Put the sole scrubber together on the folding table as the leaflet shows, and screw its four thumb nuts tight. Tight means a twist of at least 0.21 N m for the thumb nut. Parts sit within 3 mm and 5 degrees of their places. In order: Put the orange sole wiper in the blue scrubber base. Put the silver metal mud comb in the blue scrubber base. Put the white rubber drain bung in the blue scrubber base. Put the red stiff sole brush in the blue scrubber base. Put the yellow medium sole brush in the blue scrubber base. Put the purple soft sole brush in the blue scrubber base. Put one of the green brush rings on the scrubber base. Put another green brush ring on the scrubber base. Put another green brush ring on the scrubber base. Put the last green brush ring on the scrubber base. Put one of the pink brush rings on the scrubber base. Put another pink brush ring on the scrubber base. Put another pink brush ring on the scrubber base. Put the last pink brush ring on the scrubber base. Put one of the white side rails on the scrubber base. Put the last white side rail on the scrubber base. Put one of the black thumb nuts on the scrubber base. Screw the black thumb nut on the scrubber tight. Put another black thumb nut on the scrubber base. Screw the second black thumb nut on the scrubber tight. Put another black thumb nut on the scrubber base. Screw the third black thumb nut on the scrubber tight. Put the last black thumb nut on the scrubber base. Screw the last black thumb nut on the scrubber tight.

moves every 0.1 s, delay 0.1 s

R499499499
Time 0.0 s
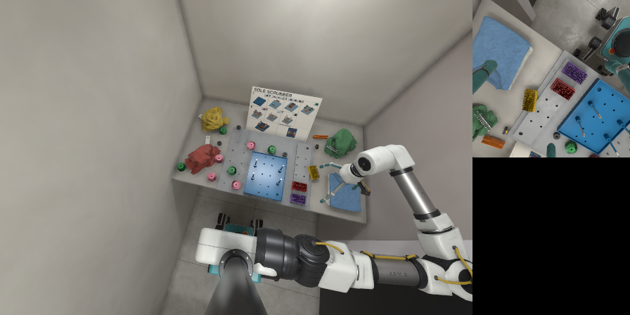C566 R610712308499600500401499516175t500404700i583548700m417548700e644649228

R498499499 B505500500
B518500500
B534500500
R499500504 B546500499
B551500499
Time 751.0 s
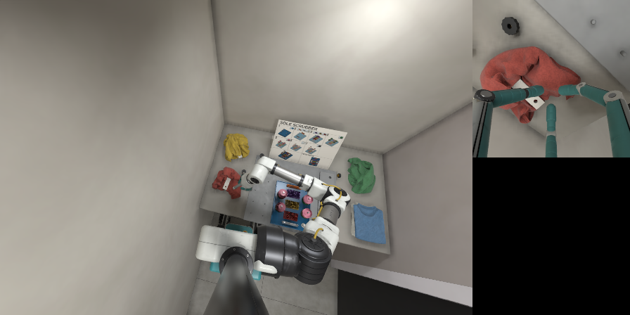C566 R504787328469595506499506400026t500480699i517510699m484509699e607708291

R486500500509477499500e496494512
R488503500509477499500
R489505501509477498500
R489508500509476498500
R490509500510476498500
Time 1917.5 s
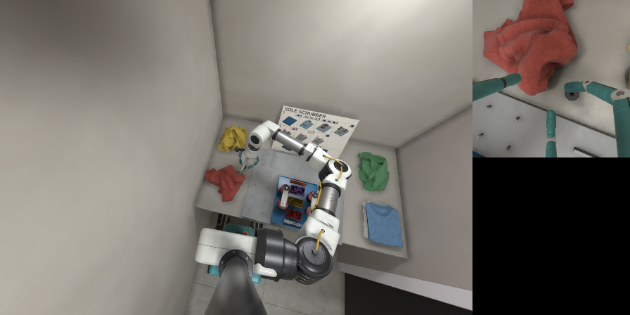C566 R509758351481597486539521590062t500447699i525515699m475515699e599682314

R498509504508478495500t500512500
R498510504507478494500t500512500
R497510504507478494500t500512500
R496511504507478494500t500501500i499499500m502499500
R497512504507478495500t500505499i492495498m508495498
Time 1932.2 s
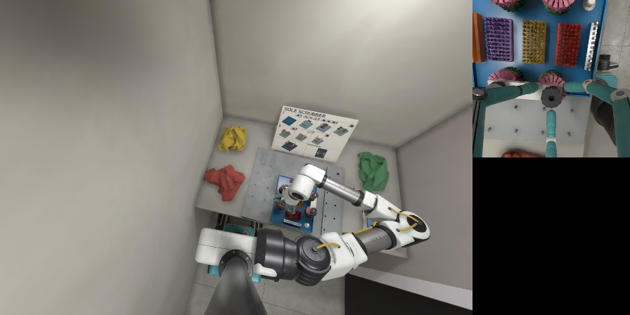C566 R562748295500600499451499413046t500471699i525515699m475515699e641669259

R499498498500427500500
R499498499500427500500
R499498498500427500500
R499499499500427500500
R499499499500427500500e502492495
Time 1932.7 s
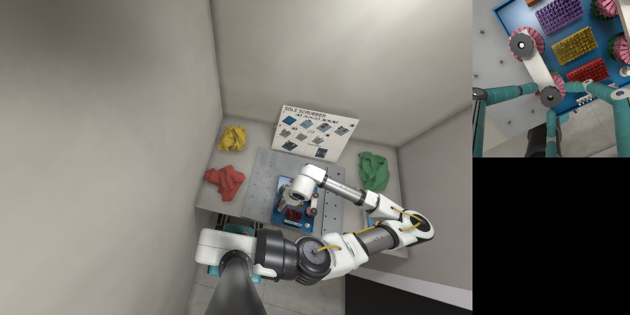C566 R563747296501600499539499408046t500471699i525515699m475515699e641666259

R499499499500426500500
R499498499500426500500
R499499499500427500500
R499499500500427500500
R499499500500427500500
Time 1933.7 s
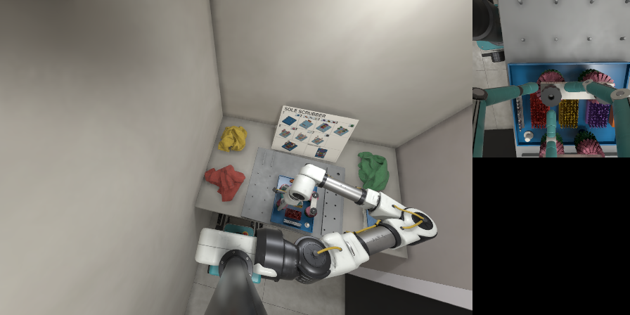C566 R561748296500600501556499583046t500471699i525515699m475515699e641663260

R498499500500426500500
R498498500500427500500e501494498
R498498499500427500500
R498498499500427500500
R498499499500439500500
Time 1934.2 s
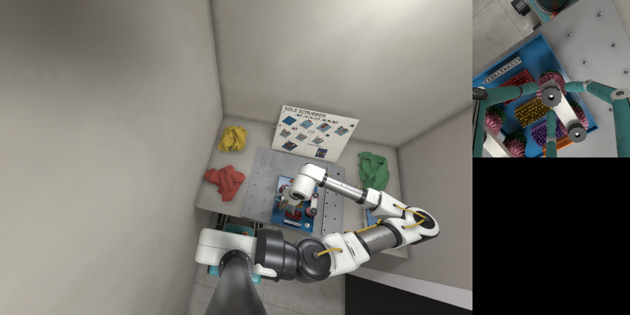C566 R560746295499600501459499591046t500471699i525515699m475515699e641661261

R498499499500461499500
R498499499500481499500
hold
hold
R499499499
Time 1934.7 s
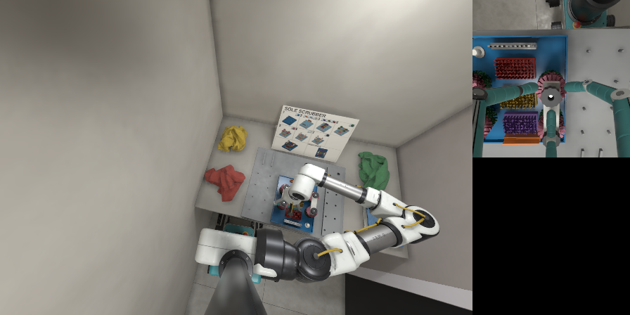C566 R560746295500600500430499572046t500471699i525515699m475515699e641661261

Rt500502500i498499500m502499500
Rt500508500i493496500m507496500
Rt500511500i490494500m510494500
Rt500511500i490494500m510494500
Rt500501500i498499500m502499500
Rt500506497i491495496m509495496
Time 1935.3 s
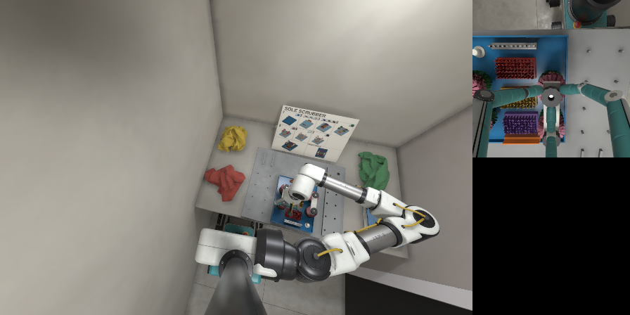C566 R560746295500600500430500572028t500480700i518510700m482510700e641661262

Rt500513495i482490493m517490493
Rt500518494i478487491m522487491
Ri478487491
Rt500517494i479486491m521487491
R499499499500504500500i478486491
R499499499500523500500t500517494i478485490m522486490
R499498499500545500500t500518494i477485490e502498492
R499498499500562500500m522485490
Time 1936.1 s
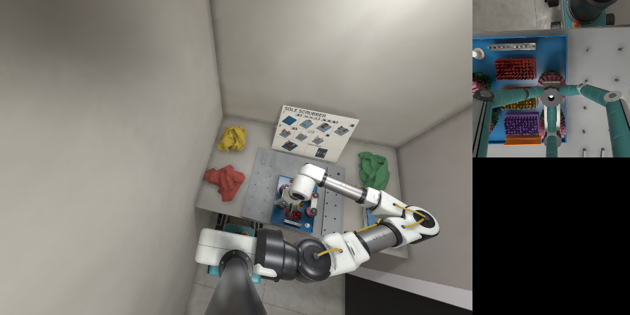C566 R560747295500600500435499576024t500482698i516510699m485510698e641661261

R499498499500570500500
R499499499500573500500
R499499499500574500500m521484491
R499499499500574500500e502501493
R499498499500574500500
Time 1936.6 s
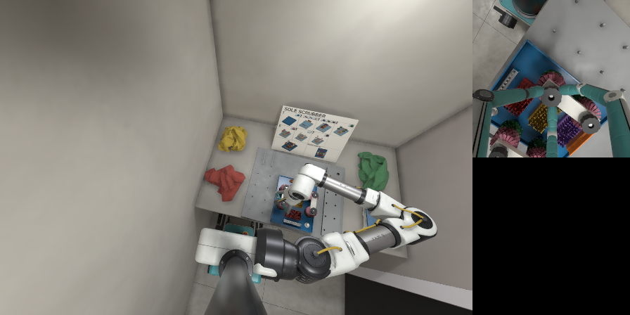C566 R560748296500600500531500595024t500482698i517509699m485510698e641664260

R499498499500574500500
R499499498500574499500i476486490m520483491
R499499498500574499500
R498499499501574499500e501500494
R498499499501574500500
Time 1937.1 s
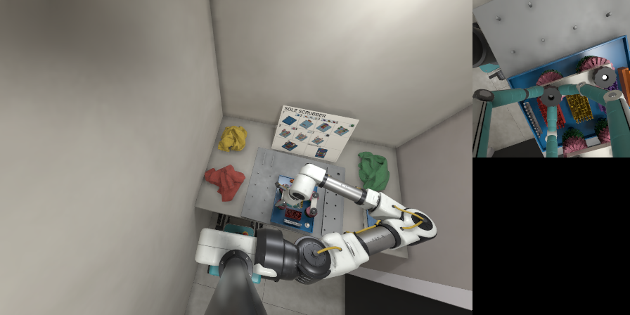C566 R561747297501600500598499522024t500481698i517509699m485510698e641664260

R498498498501574500500
R498498498500574500500
R499498498500573500500
R499498499500573500500e502501495
R499499499500574500500
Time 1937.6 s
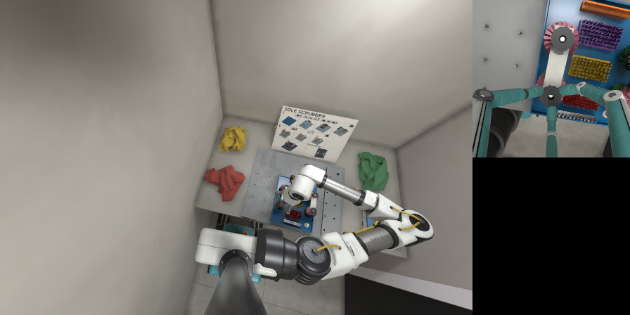C566 R562748296501600500569499428024t500481698i517509699m485509698e641667259

R498499499500574500500
R498499499500574500500
R498499499500574500500
R498499499500574500500i477487490m520483491e501500495
R499499499500574500500
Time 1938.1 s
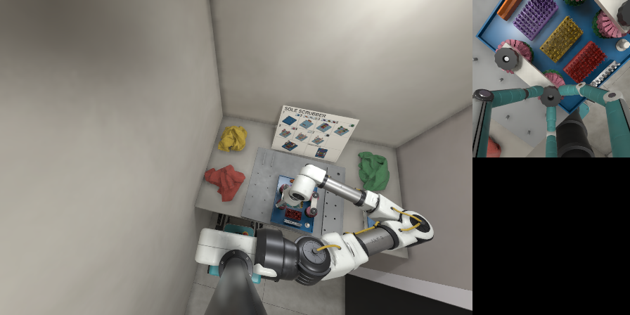C566 R563747295500600499474499403024t500481698i516509699m484509698e641667258

R499499499500574500500
R499499499500574500500
R499499499500574500500
R499499500500574500500
R499499500500570500500i479485490m522484490e501500495
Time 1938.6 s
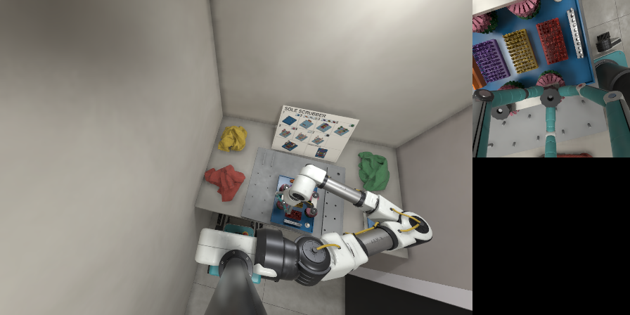C566 R562747294499600500404499472024t500481698i515510698m483509699e641669258

R499499500500551500500
R499499499500529500500
hold
hold
hold
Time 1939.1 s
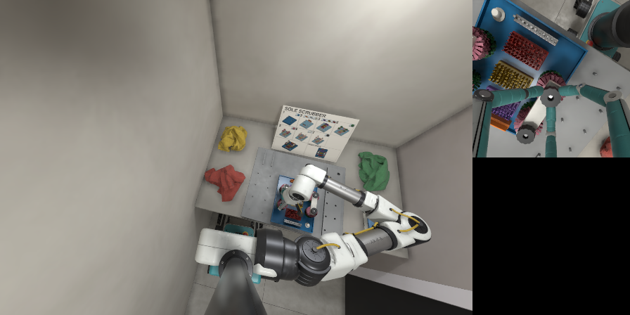C566 R561747294499600500404499527024t500481698i516510698m484509699e641669258

Ri479484490
Rt500509498i489492496m511491496
Rt500501500i500500501m500500501
Rt500499500i501501500m499500500
Rt500498500i501501500m499501500
Ri501500499m499500499
Rt500497500i502501500m498501500
Rt500493500i508503500m493504500
Rm493504500
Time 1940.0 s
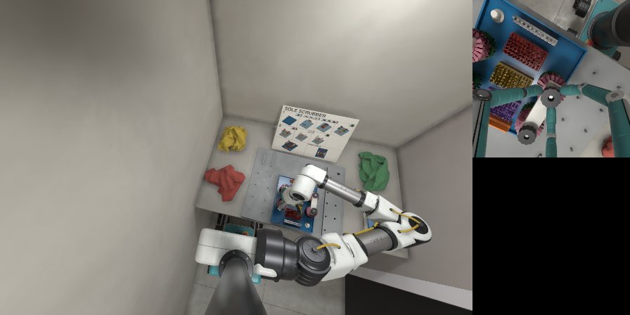C566 R561747294499600500404499527032t500477699i518512699m481511699e641669258

Rt500495500
Rt500498500m498501500
R499499500500488500500t500499501
R499499499500466499500t500499501
R499499499500445499500
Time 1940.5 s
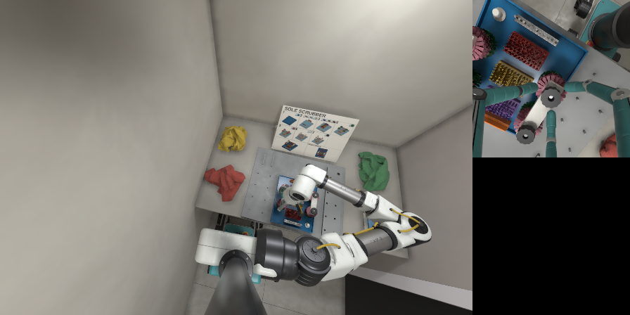C566 R561747294499600500401499515046t500471699i525514699m474515699e641669258

R499499499500433500500
R499499499500428500500
R499499499500427500500e502492496
R499499499500426499500
R499499499500426499500
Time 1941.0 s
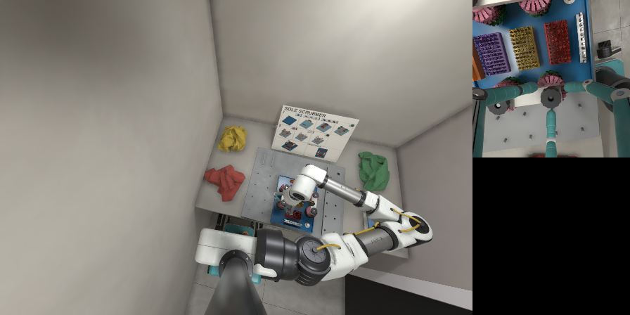C566 R563747295500600500432500427046t500470700i525514699m474515699e641667258

R499499499500426500500
R499499499500426500500
R499499499500426500500e502492495
R499499499500426500500
R499498500500426500500
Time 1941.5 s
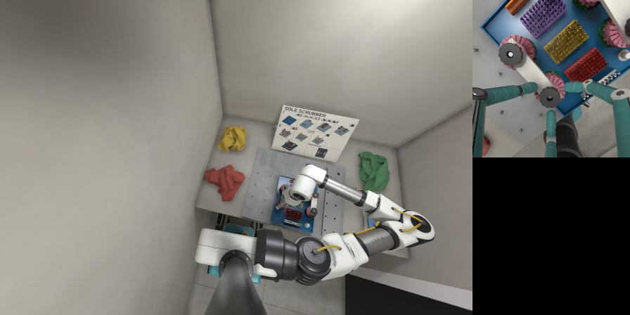C566 R563747296501600500527499404046t500470700i525514699m474515699e641665259

R499499499500426500500
R499499500500426500500
R499499500500426500500e501494496
R499499500500426500500
R499499500500426500500
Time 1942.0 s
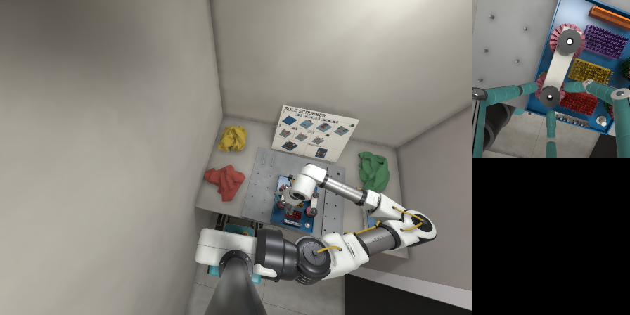C566 R562747297501600500597499474046t500470700i525514699m474515699e641664259

R498499500500426500500
R498499500500426500500
R498499500500426500500e501493497
R498499499500426500500
R498499499500426500500
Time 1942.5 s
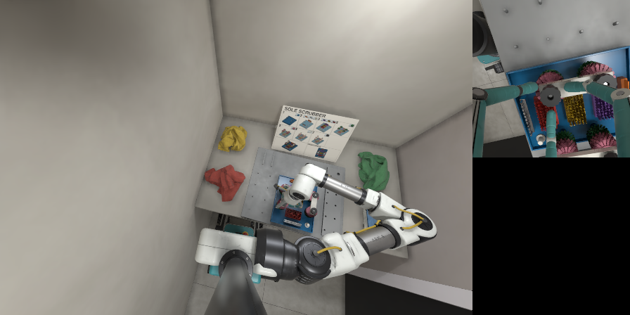C566 R561747297500600500579499562046t500470700i525514699m474515699e641664260

R498499499500426500500
R498499499500426500500
R499498499500426500500
R499498499500426500500e502493497
R499498499500426500500
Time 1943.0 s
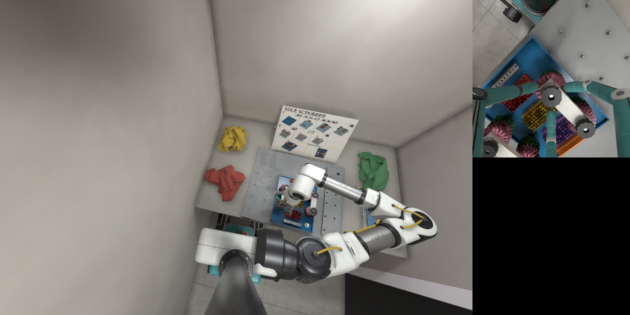C566 R560748296499600501477499597046t500470700i525514699m474515699e641663261

R498499499500438500500
R498499500500460500500
hold
hold
hold
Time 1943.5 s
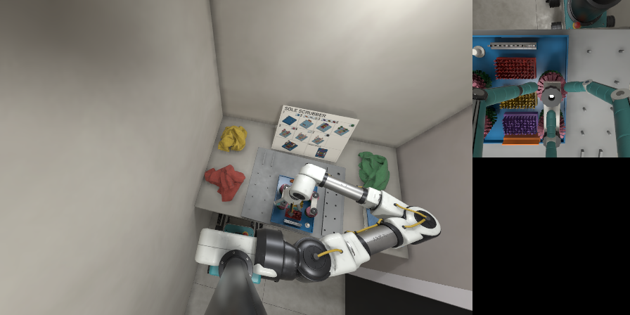C566 R561747295499600500429499571046t500470700i525514699m474515699e641660261

hold
Rt500503500i498499501m502499501
Rt500509500i494497500m507496500
Rt500512500i490495500m510494500
Rt500512500i489494500m511494500
Rt500502499i497499499m503498499
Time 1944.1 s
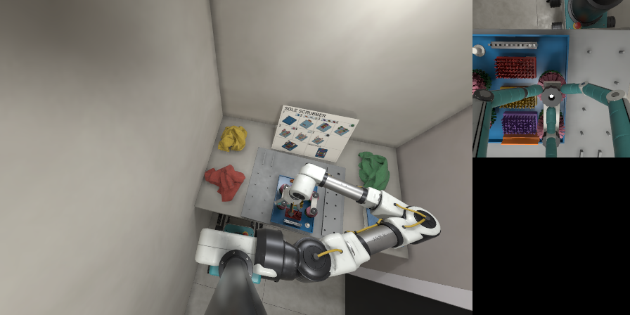C566 R561747295499600500429499571029t500479700i519511699m482510699e641660261

Rt500509496i490494496m509495496
Rt500516493i481488491m518489491
Rt500514495i484490493m515491494
hold
Ri484491494
R498498500500503500500
R499498499500522500500
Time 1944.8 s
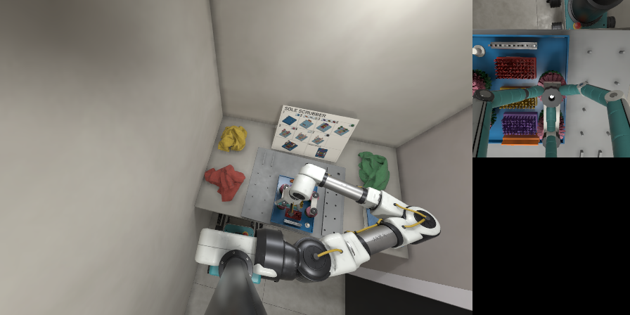C566 R561747295499600500429499571025t500481698i517510698m484509698e641660261

R499498499500545500500
R499498499500562499500
R498498499500570499500e501500494
R498498500500573499500
R499498500501574500500i483493494
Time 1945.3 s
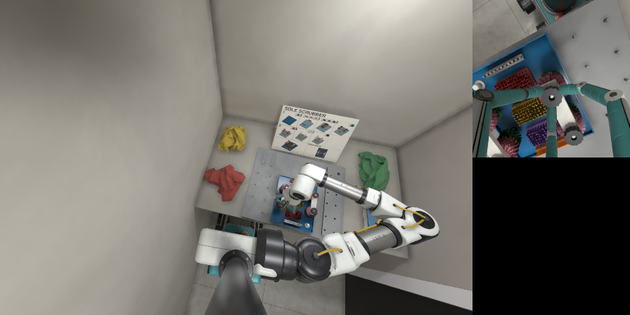C566 R560747295500600500479500598025t500481698i518509698m484510698e641662261

R499498499501574500500
R500498499501574500500t500514495i481492493m516489493
R500498500500574500500t500517495i478490492m518487492e502500493
R500498500500574500500t500519494i475489490m521485491
R500498499500574500500
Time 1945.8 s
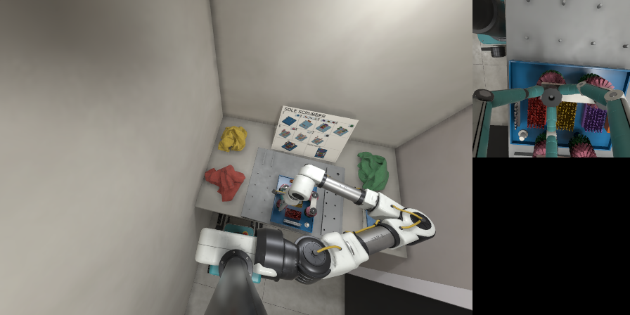C566 R561748297500600501579499561025t500481698i517509698m484509698e641664260

R500498499500574500500
R500498499500574500500i477490491m521487491
R499498498500574499500
R499498498500574499500e501500495
R499499498500574499500
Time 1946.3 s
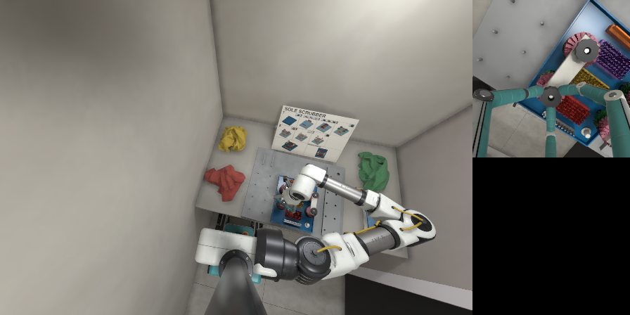C566 R562748297500600500596500473025t500481698i517509698m484509698e642665259

R500499498500574500500
R500499498500574500500
R500499498500574500500
R499499498500574499500e501501496
R499499499500574499500
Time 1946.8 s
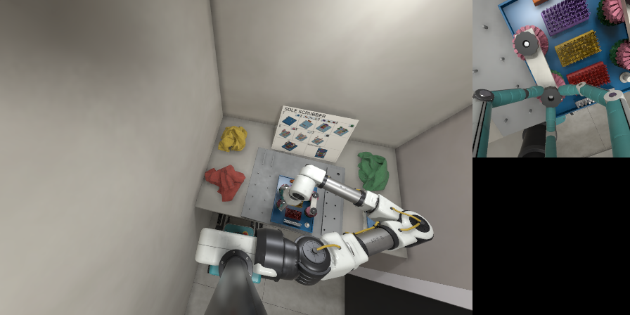C566 R563748296500600500517500401024t500481698i516509698m483509698e642668258

R499499499500574500500
R499499499500574500500
R499499498500574500500t500515496i481491493m518488493
R498499499500574500500t500511497i485493495m515490495e501501497
R498499499500574500500t500512496i484492494m516489494
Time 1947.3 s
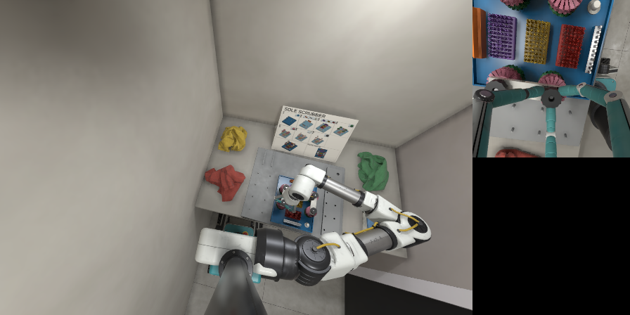C566 R563749295500600500424500435025t500482698i516510698m483509698e641669258

R498499499500574500500t500511496i485493494m515490494
R499498499500570500500t500514496i482491493m518488493
R498499499500551500500t500511497i485493495m515490494
hold
hold
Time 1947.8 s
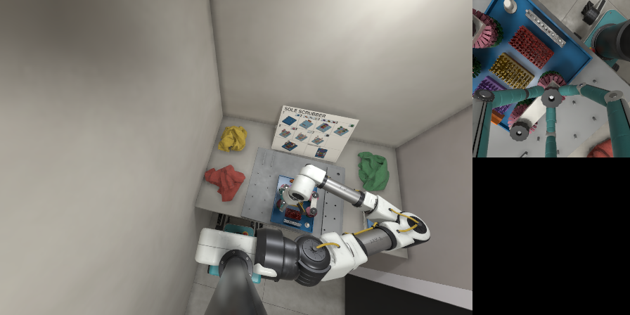C566 R561748294499600500402499520025t500481698i516510698m483509699e641670258

hold
R499498500500501500500
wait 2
Rt500506498i492496497m508495497
Rt500499500i499500500m500499500
Ri501500500m499500500
R498499499t500498500i501501500m498501500
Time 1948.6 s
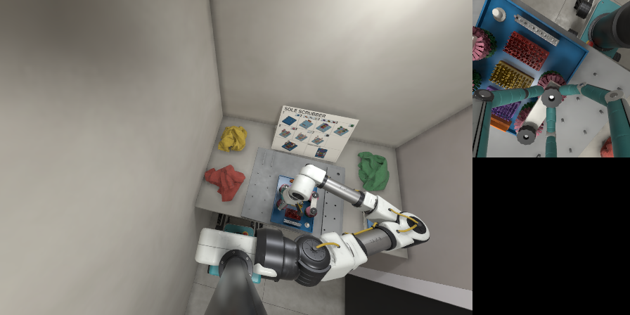C566 R561748295499600500403499525028t500480699i518510699m482510699e641670258

Rt500498500i501501500m498501500
Rt500498500i502501500m498501500
Rt500493500i506504500m494503500
R499499499m494504500
Rt500495501
Rt500498501i502501501m498502501
R499499499500488500500
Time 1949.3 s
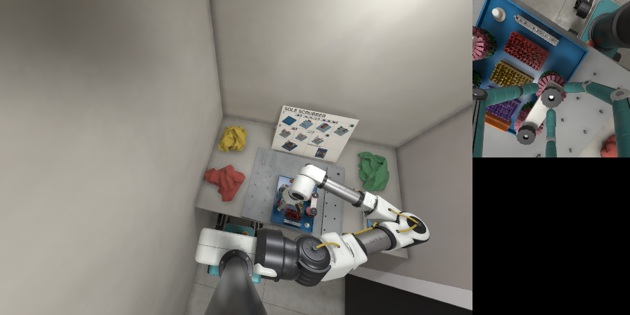C566 R561748294499600500403499525045t500471699i525514699m475514699e641670258

R498499499500466500500t500499500
R498499500500445500500e502493498
R498499500500433500500
R499499500500429500500
R499499499500427500500
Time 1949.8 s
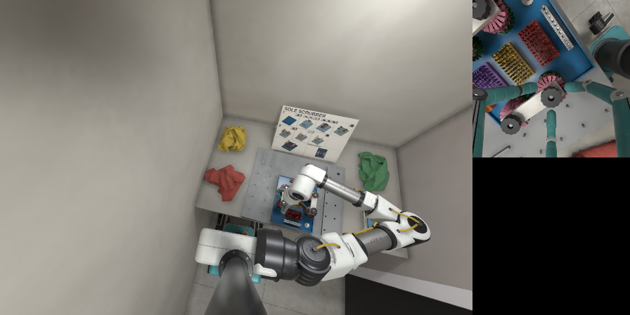C566 R562748294499600499402499478047t500470700i526515700m474515700e641669258

R499499499500426500500
R498498499500426500500
R498498500500426500500e502492498
R499499499500427500500
R499499499500427500500
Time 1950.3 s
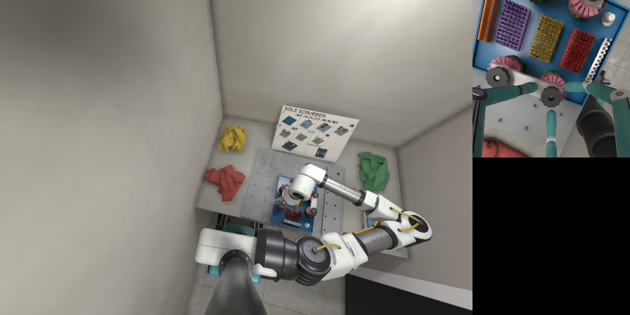C566 R563747295500600499468499405047t500470700i526515700m474515700e641668259

R499499499501427500500
R498499499501426500500
R498499499500426500500
R498499499500426500500e502493497
R499499499500426500500
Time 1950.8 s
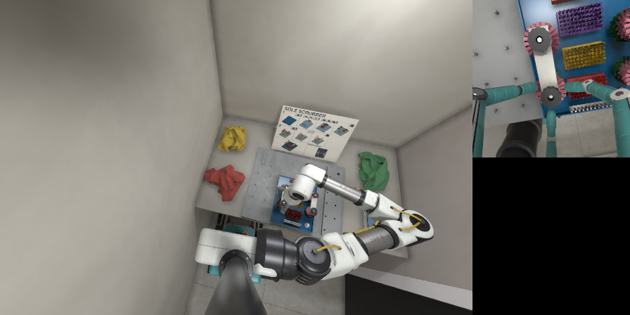C566 R562748297501600500572499430047t500470700i526515700m474515700e641666260

R499499499500427500500
R499499499500427500500
R498499499500427500500
R498499499500426500500e502493497
R498499499500426500500
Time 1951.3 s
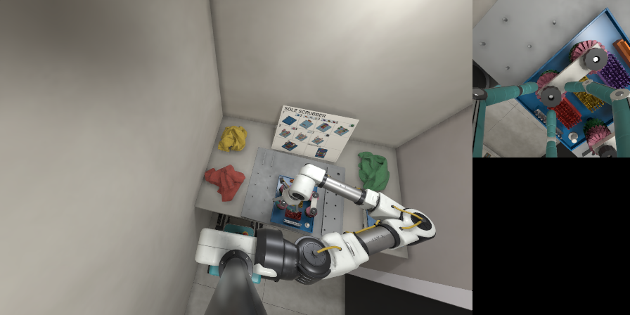C566 R561747297501600500599499515047t500470700i526515700m474515700e641665260

R499499499500426500500
R499499500500426500500
R499499500500426500500
R498499500500426500500e501494497
R498499500500427500500
